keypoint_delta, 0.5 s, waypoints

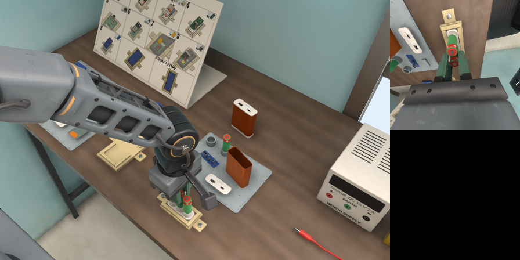R -41 651 400, 0 100 0, -66 0 -75, 17. Camera 732, -1 75 66, 100 1 0

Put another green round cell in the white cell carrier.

R499506500509499509493499492
